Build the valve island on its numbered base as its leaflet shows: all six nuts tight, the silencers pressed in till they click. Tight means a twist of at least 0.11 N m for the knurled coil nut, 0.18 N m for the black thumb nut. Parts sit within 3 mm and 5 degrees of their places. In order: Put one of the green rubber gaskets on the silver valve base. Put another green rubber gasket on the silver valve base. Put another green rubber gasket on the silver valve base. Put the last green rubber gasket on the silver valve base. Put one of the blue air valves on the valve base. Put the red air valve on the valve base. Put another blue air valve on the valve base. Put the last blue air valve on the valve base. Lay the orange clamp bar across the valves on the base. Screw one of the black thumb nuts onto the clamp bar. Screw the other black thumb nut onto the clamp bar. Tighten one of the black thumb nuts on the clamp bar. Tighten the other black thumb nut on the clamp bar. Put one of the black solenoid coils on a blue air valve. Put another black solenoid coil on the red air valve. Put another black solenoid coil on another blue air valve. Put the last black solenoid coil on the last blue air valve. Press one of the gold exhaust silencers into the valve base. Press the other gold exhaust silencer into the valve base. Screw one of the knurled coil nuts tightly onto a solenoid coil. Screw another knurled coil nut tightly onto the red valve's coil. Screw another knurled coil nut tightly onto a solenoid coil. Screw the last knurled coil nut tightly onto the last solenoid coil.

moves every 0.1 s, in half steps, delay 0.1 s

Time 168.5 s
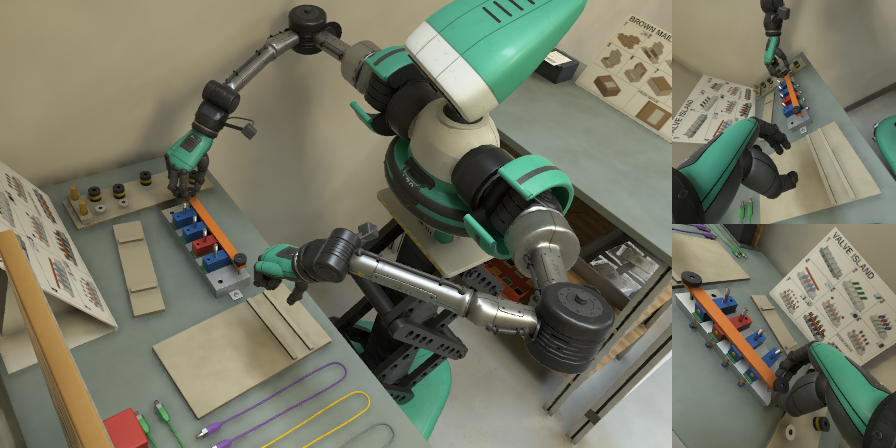C543 R454717496501600501442501419021t515528625i524563626m506566626r490540566l479539560e508654588 L509696414499600501573501431034t515477624i523429625m506429625r490460566l479461560e603640366

R499500501500506500500t502526491i498490496m499486495
R499500501500512500500r500500497l501500497
R499498501500520500500t502525491i498490497m500486494r500500497l501501497
R499498501500528500500t503528489i498489496m500484493r500500497
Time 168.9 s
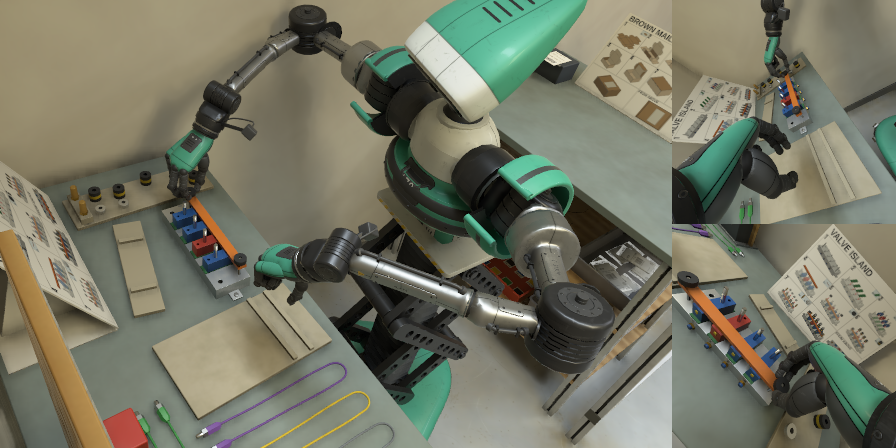C543 R455717496501600501438501422018t515530624i524561625m506565626r490540563l479539557e508654588 L509696414499600501573501431034t515477624i523429625m506429625r490460566l479461560e603640366

R499500501500544500500t504531487i498487495m499482492r500500497l500500498
R497500500500560500500t505534486i498486495m498480491r500500497l500500498
R496498501500574500500t507533485l500500498e476490479
R496498501500578500500i497489496r500501497l500501498
